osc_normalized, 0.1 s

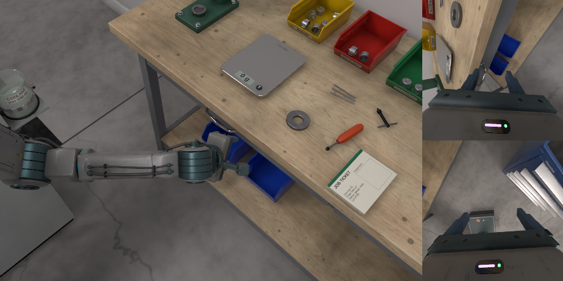R 725 -239 337, 0 0 -100, 0 -100 0, 110. L 532 484 147, 40 58 -71, -26 -67 -70, 60. Camera 480 -46 993, 0 56 -83, 100 0 0

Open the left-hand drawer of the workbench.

[0.000, 0.000, 0.000, 0.000, 0.000, 0.000, -1.00, -0.079, 0.099, -0.074, 0.079, -0.032, -0.043, -0.09]
